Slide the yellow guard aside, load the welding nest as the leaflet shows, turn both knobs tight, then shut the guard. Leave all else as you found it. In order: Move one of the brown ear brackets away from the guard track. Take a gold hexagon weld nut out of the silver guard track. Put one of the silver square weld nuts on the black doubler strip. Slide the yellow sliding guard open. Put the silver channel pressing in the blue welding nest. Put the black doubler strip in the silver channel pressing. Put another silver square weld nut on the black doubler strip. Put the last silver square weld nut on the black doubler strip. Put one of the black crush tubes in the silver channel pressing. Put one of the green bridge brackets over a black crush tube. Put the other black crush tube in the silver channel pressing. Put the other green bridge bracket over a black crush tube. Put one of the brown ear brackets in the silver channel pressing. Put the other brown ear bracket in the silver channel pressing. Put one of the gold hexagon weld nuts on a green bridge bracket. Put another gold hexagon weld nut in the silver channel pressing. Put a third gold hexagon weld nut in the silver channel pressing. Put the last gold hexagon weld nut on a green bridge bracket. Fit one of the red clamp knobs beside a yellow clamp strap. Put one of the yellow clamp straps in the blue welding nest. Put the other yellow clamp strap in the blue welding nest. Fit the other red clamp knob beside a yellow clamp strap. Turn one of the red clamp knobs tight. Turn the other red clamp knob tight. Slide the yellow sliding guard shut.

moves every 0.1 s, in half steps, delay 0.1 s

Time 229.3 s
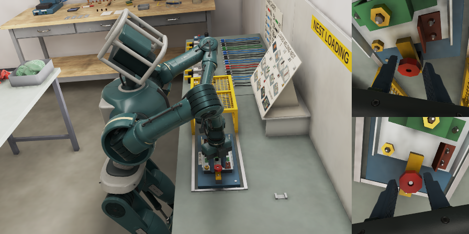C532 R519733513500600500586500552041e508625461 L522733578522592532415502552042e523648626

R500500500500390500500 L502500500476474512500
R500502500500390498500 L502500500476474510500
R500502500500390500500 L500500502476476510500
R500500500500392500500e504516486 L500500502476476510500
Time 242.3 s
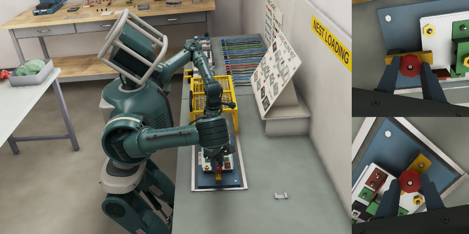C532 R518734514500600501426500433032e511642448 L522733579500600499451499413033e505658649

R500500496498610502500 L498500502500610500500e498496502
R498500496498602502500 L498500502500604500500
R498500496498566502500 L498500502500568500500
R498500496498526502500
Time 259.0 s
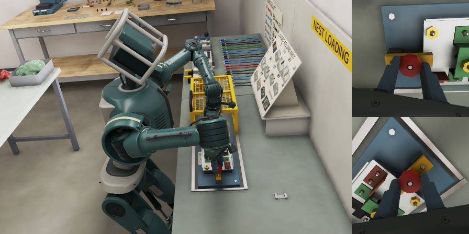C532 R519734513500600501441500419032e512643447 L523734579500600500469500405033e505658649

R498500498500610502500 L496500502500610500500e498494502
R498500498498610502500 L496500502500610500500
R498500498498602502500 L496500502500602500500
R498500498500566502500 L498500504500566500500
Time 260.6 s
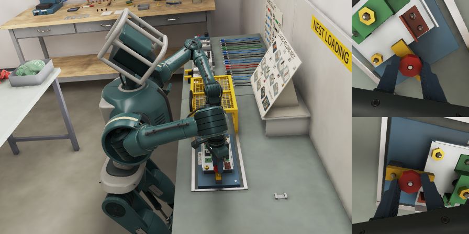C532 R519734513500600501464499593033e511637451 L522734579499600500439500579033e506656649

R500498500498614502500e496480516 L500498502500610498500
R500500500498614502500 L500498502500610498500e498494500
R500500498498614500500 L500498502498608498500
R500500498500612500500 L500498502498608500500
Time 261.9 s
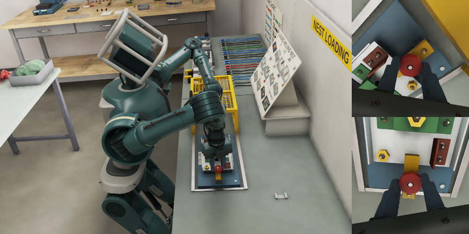C532 R519734513500600501597500525032e509629458 L522734580500600500585500553033e506655649

hold
R500500500500500500500
R500500500500492500500 L500500500500492500500
R500498500500456500500 L500500500500456500500
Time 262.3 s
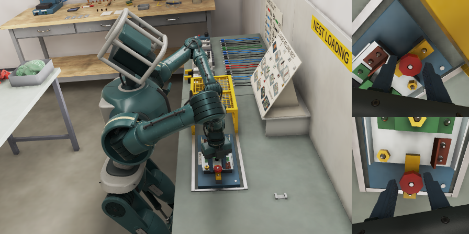C532 R518734513500600501597500525041e509629458 L522734580500600500585500553042e506654649

R500498500500416500500 L500500500500416500500e498500502
R502500500500396500500 L500502500500396500500
R500500500500392500500 L500500500500392500500
R500500500502390500500e504514486 L498500500500390500500e498502502
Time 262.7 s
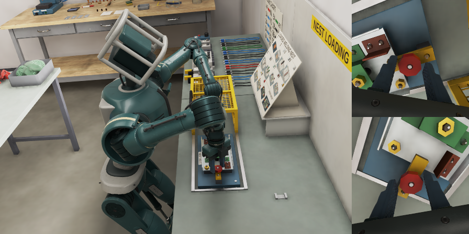C532 R518734513499600500574500568041e510632455 L522734580500600500549500587042e505655649

R500500500502390500500 L500500500500390500500
R500500500500390498500 L500500500500390500500
R500500500500390498500 L500500500500390500500e498502502
R500500500500390500500 L498500500500390500500
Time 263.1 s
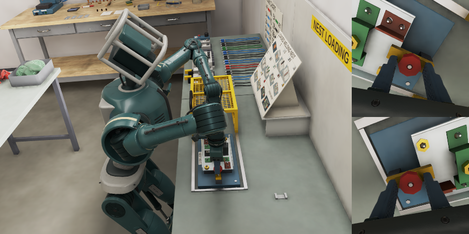C532 R518734513499600500504500600041e511635452 L522734579500600500473500596042e505656649

R500500500500392500500e502512490 L500500500500392500500
R500500500502392500500 L500500500500392502500
R498500500502390500500 L500500500500390502500
R498500500500390500500e502510492 L500500500500390500500e500500500
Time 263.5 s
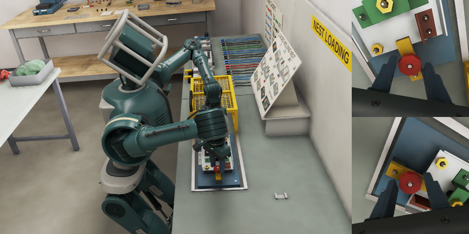C532 R518734513500600500440500580041e511638450 L522734579500600500418500558042e505656649

R500500500500392498500 L500500500500390500500
R500500502502392498500 L500500500500390500500
R500500500502390500500e500510494 L500500500500390500500
R500500498500390500500 L500500500500392500500
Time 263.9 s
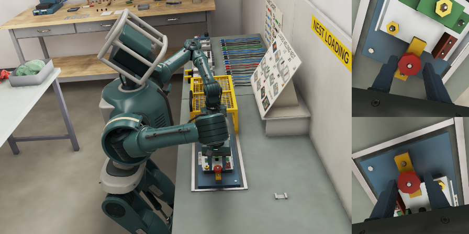C532 R518734513500600501400500505041e511641448 L522734579500600499404500473042e505657650

R502500498500390500500 L500500500500392500500e500498500
R500500500500390500500 L500500500500390500500
R500500500500390498500e502506498 L500500500500390500500
R500500500500392498500 L500500502500390502500
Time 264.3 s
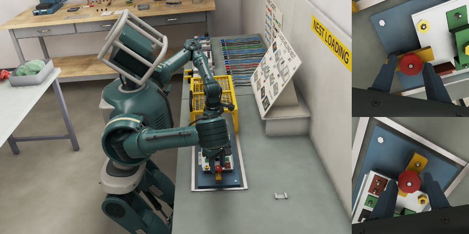C532 R518734513499600501420500440041e511643447 L522734579501600500442500418042e505658650

R500500500500392500500 L502500502498390500500
R500502500500392500500e500508496 L502500500500390500500
R500500500500390500500 L500500500500392500500e500500500
R500500500500390500500 L500500500500392500500
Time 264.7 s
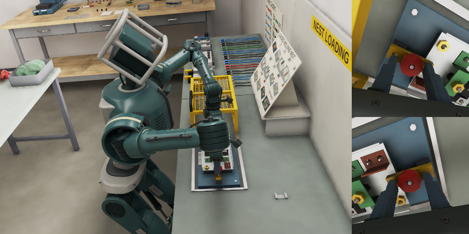C532 R518734513500600500486500401041e512645446 L522734580501600499518499402042e504659650

R500500500500390500500 L500500500500390500500
R500502500502390500500 L500500500500390502500e500504500
R500500500502398500500 L500500500500398500500
R500500500500434500500 L500502498500434500500
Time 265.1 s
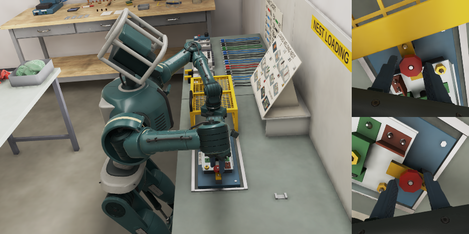C532 R518734513500600501568501427041e512647445 L522734580500600500587500451042e505659650

hold
L500502500
hold
R500500500500500500460 L500500500500500500460
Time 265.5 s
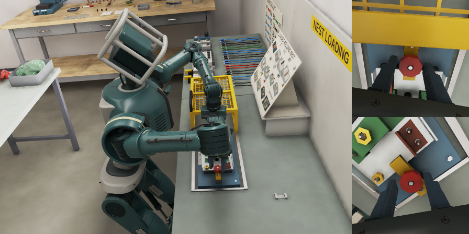C532 R518734513499600501586501449041e512647445 L522734580500600500598500478042e505660650

R500500500500500500460 L500500500500500500460
R500500500500500500463 L500500500500500500463
L498500500
R498500502500524500500e500494504 L498500500500524500500
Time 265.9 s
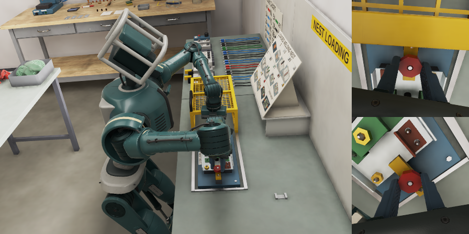C532 R518734513499600500586501449033e512647445 L523734580500600500598500478033e505660650

R498500502500566500500 L498500500500566500500
R498500500500598500500 L498500500500598500500e502492498
R496500500500612502500 L498500500500608500500
R496500500500614502500e500490504 L498500500500610500500
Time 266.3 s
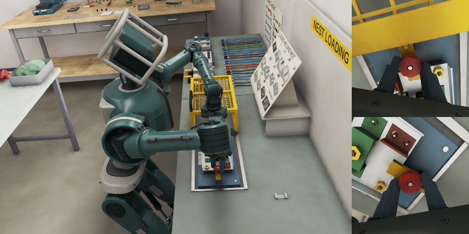C532 R519734513500600500562500421036e512646446 L523734579500600500582500443033e505659650

R498500500500614502500 L498500500498610500500
R500500500500612500500 L498500500498612500500
R502500500500614500500e498492504 L498500500500612500500e498494500
R502500498500614500500 L496500502500610500500
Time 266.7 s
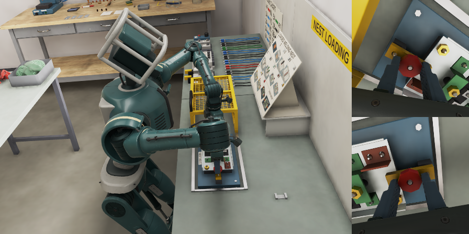C532 R518734513499600500487500401035e512645447 L523734579500600500517500402033e505659650

R500500498500612500500 L496500502498610500500
R500500496498588500500 L496500504500586500500e496496504
R500500496498548500500 L496500504500546500500
hold
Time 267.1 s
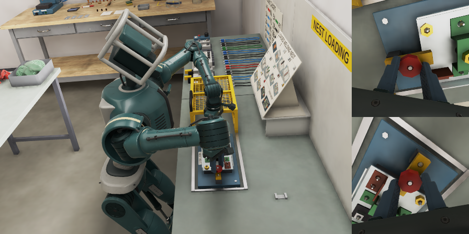C532 R518734514500600501424500435035e512643447 L523734579500600499448500415033e505658649

hold
R498500498
R498500498500518502500 L498500504500520500500
R498500498500550502500e498492502 L498500504500550500500
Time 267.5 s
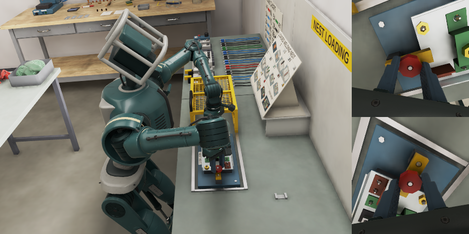C532 R519734513500600501420500440035e512643448 L523734579500600499443500418033e505658649

R498500498500574500500 L498500504500574500500
R498500498498582500500 L498500504500582500500
R496500498498584502500 L498500504502586500500e500492500
R496500498498584502500 L498500504502586500500
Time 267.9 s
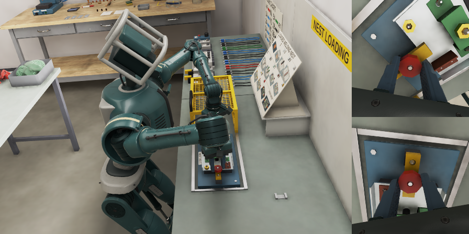C532 R519734513500600501402500480033e512642448 L522734579500600498414499449033e505658650

R496500498500584502500 L498500502502588500500
R496500498500584502500e500486506 L500498502500588500500
R496500498500566502500 L500498500500568500500
R496500500498534500500 L498500500500536500500
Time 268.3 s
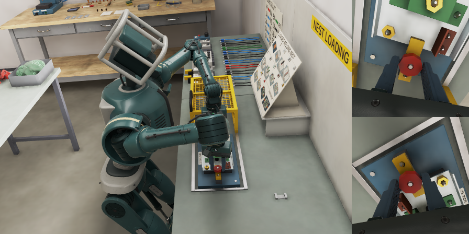C532 R519734513500600501407499537035e511640449 L522734579500600499400500506036e505657649

hold
R496500500500502502500 L498500500
hold
hold
